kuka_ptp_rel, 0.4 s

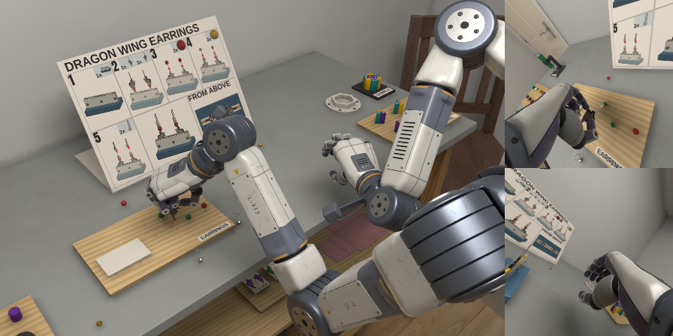R joints 102 -17 -133 108 -145 115 -34, 501 51 99, 73 -18 -65, 65 -11 76, 30, tips 15 24 124, 21 69 125, 4 69 125, -12 70 122, -27 72 109. L joints 27 3 10 108 -29 -102 38, 563 379 69, 12 -1 -99, -47 -88 -5, 11, tips 17 -29 107, 18 -64 108, 6 -44 64, -10 -42 57, -21 -41 52. Torso joints 682. Base. Camera -148 599 715, 70 -39 -60, -48 -88 0

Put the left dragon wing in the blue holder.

R: PTP_REL {A1 -0.07, A2 0.01, A3 -0.07, A4 -0.03, A5 -0.04, A6 -0.02, A7 0.06}
R: GRIP(29.7)
L: PTP_REL {A1 -3.02, A2 2.74, A3 -3.57, A4 5.04, A5 13.09, A6 1.60, A7 0.17}
L: GRIP(0.0)
